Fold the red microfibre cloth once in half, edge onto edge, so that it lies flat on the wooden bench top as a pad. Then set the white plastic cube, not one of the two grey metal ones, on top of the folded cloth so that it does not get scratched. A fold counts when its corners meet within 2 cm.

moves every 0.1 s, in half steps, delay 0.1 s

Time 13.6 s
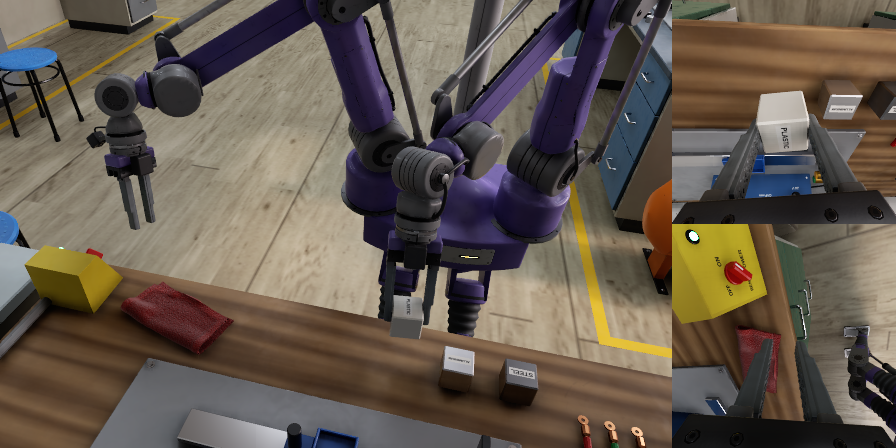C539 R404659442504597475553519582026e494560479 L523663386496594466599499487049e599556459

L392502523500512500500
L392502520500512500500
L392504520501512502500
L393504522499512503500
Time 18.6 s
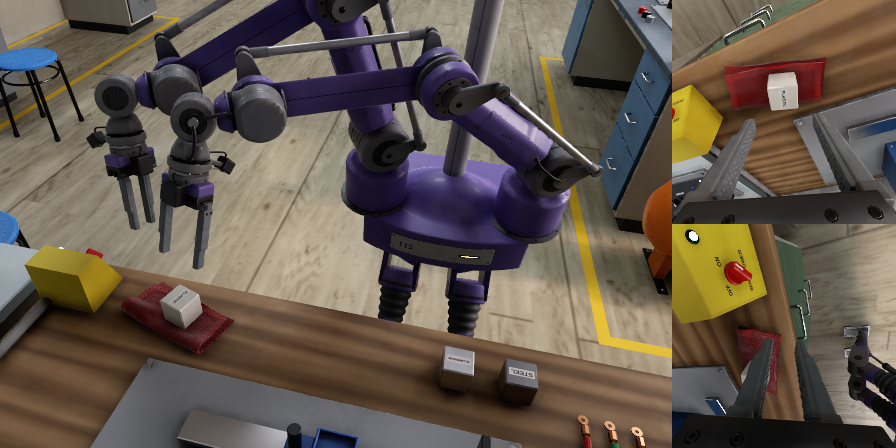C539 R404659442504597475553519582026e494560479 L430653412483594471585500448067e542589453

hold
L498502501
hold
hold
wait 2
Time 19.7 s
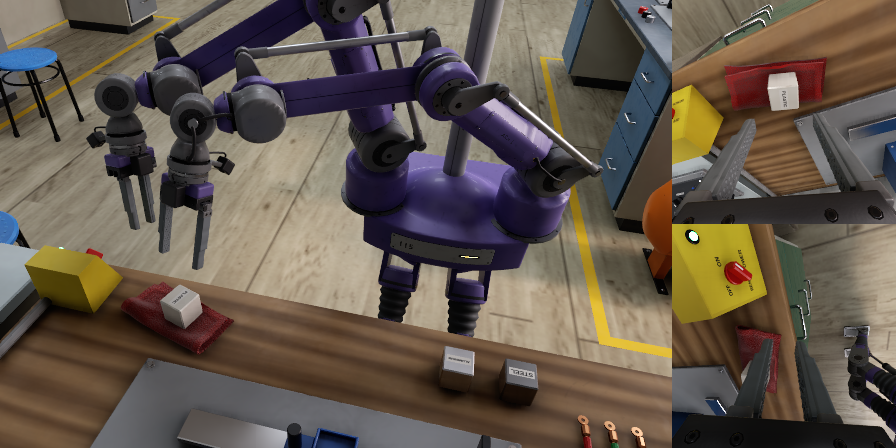C539 R404659442504597475553519582026e494560479 L429653412483594471585500448067e542589453

done
